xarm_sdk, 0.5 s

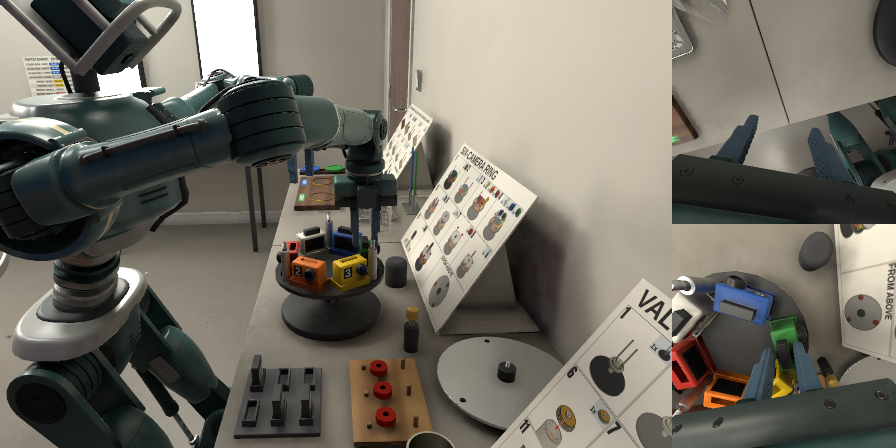R 484 7 158, 0 0 -100, 100 0 0, 24. L 349 330 197, 0 0 -100, -51 -86 0, 62. Base. Camera 424 -774 505, 1 93 -37, 100 -2 -2
right.set_servo_cartesian([483.9, 7.2, 158.3, -179.9, 0.0, 90.3])
right.set_gripper_position(186)
left.set_servo_cartesian([349.2, 329.8, 197.4, 179.9, -0.1, -30.5])
left.set_gripper_position(480)
base.move(0.0, 0.0, 0.0)

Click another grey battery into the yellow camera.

right.set_servo_cartesian([458.6, -22.1, 200.2, -180.1, 0.0, 90.3])
left.set_servo_cartesian([349.1, 329.8, 197.3, 179.9, -0.1, -30.5])
base.move(-0.2, -0.1, 0.0)
